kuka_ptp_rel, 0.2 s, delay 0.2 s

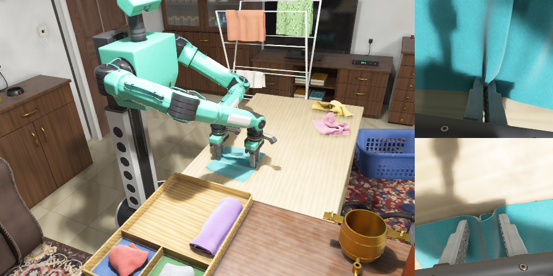R joints 86 11 -117 76 -87 63 -114, 630 -23 805, 0 0 -100, -3 -100 0, 40. L joints 56 17 -85 104 57 -92 82, 450 -15 794, 0 0 -100, -4 -100 0, 4. Torso joints 660. Base. Camera 1060 -1191 1668, -43 75 -51, 88 46 -7

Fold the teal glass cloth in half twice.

R: PTP_REL {A1 0.82, A2 4.63, A3 -0.21, A4 3.98, A5 -0.86, A6 -1.16, A7 -0.68}
R: GRIP(26.6)
L: GRIP(0.9)
